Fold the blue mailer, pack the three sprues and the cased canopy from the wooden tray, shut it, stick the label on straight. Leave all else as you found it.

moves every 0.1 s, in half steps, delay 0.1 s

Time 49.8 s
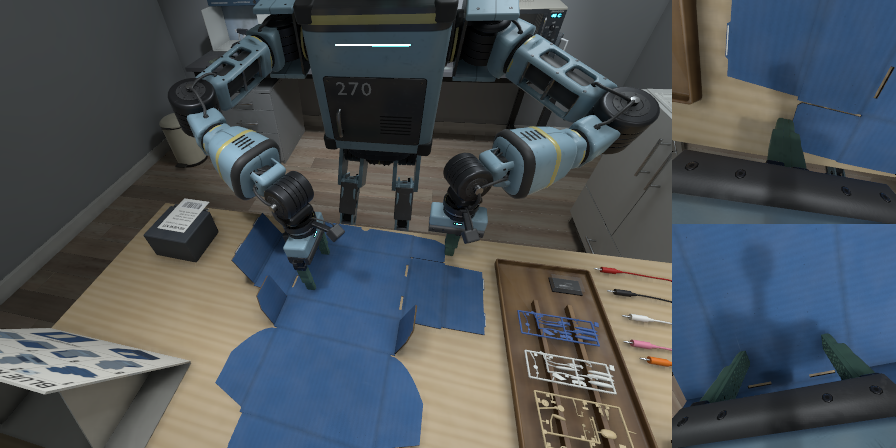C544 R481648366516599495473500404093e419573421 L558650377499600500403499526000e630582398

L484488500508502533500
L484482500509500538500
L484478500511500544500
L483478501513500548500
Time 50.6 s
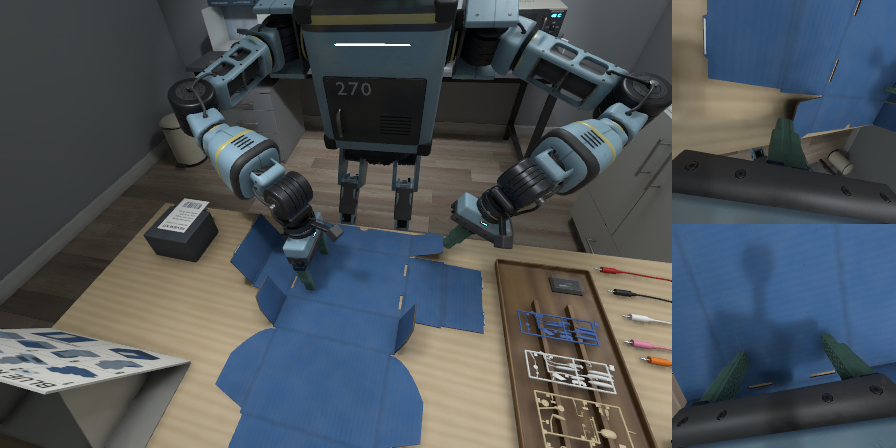C544 R481648366515599495473500404094e419573421 L554642378448584515419446522000e645580411

L465490504505500519500
L455492508501500505500
L445488513497500489500
L451478512493500477500
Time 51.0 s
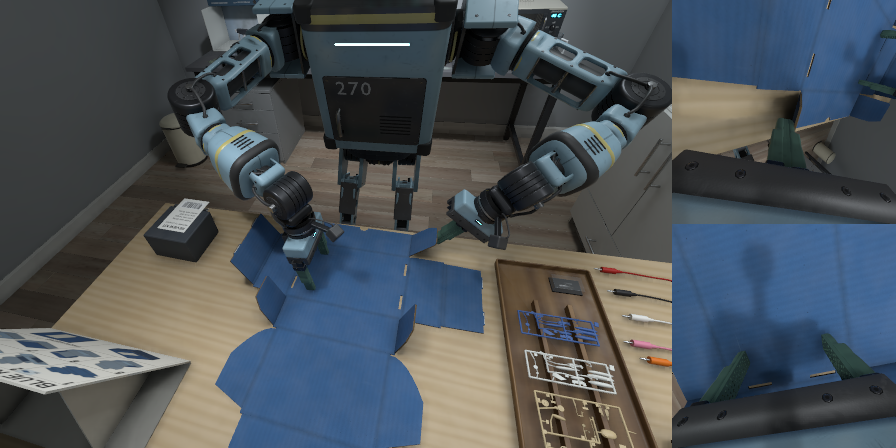C544 R481648366516599495473500404094e419573421 L546639380444581516422442522000e643581408

L448482513493500477500
L442494514495500481500
L441508516495500481500
L445518513494500482500e435508456
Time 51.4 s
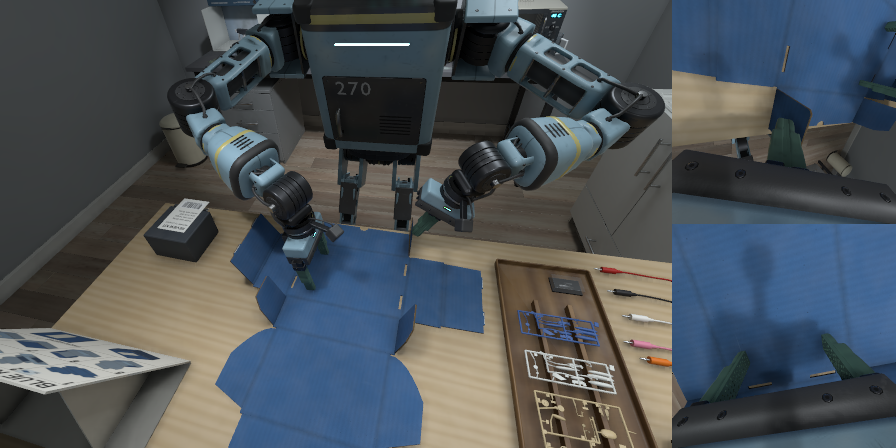C544 R481648366516599495473500404094e419573421 L535638383458590512413457524000e631583398

L453528511496500484500
L465530507497500486500
L488496500497500486500
L512452491496500484500
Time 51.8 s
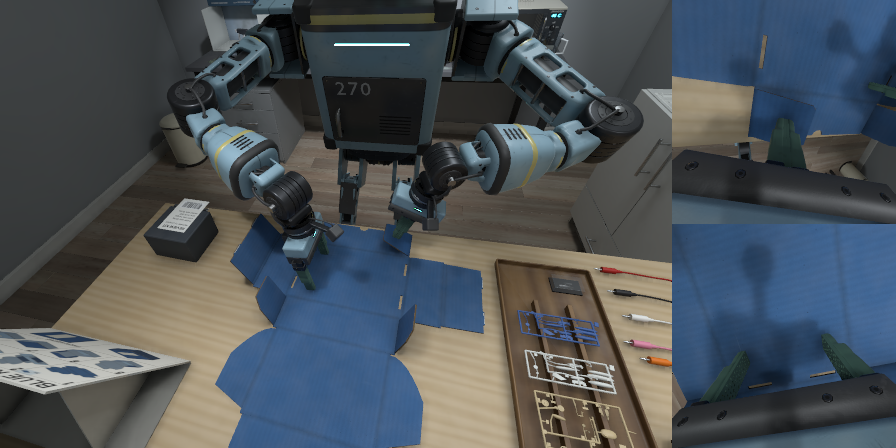C544 R481648366516599495473500404094e419573421 L528641385469595509409468525000e620584392

L533422480495500478500
L543418475493500477500
L530446481497500486500
L511484493501500494500
